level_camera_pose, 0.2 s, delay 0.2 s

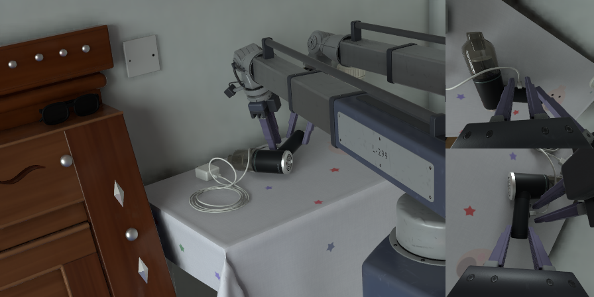R 129 616 1675, -32 94 -10, -80 -22 56, 35. L 69 622 1663, 19 97 17, 42 -24 88, 22. Camera 678, -4 35 94, 99 10 0
R532654669468594490420478556035 L517656666519597517542476588022

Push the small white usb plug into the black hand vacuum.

R532654669467594490420478556025 L516655666523595521541471587022
